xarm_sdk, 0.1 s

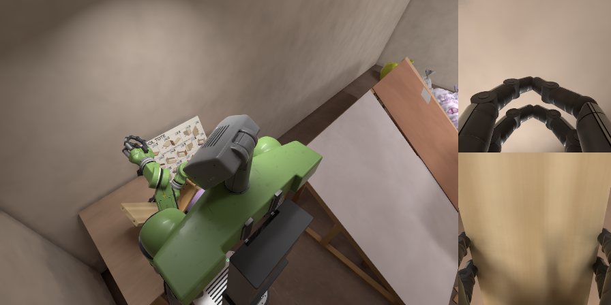R 431 107 124, -5 76 -64, 100 7 0, 126, tips 18 -76 145, 18 75 145, -18 75 145, -18 -75 145. L 584 74 494, 100 -7 1, 6 89 46, 0, tips 19 2 145, 18 -6 147, -18 -5 145, -18 3 145. Base. Camera -171 251 1158, 47 -49 -74, -70 -71 3
right.set_servo_cartesian([431.3, 106.8, 123.8, -179.8, -49.9, 93.6])
right.set_gripper_position(850)
right.move_thumb(18.5, -75.7, 144.8)
right.move_index(18.4, 74.9, 145.2)
right.move_middle(-18.4, 75.0, 145.3)
right.move_ring(-18.4, -75.4, 145.0)
left.set_servo_cartesian([583.6, 73.7, 493.8, 89.2, 62.8, 85.5])
left.set_gripper_position(0)
left.move_thumb(18.6, 2.0, 145.1)
left.move_index(18.4, -6.4, 146.8)
left.move_middle(-18.4, -5.5, 145.4)
left.move_ring(-18.4, 3.3, 145.0)
base.move(0.0, 0.0, 0.0)

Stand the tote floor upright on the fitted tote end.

right.set_servo_cartesian([430.0, 137.5, 131.7, -180.0, -57.2, 95.8])
right.set_gripper_position(805)
right.move_thumb(18.7, -43.5, 150.8)
right.move_index(18.4, 21.7, 150.1)
right.move_middle(-18.4, 19.7, 150.1)
right.move_ring(-18.4, -21.0, 150.3)
left.set_servo_cartesian([583.3, 73.6, 494.0, 89.3, 62.7, 85.5])
left.move_thumb(18.5, -31.9, 118.4)
left.move_index(18.4, 41.5, 102.3)
left.move_middle(-18.4, 39.6, 104.5)
left.move_ring(-18.4, -41.2, 103.3)
base.move(-0.1, 0.1, 0.0)
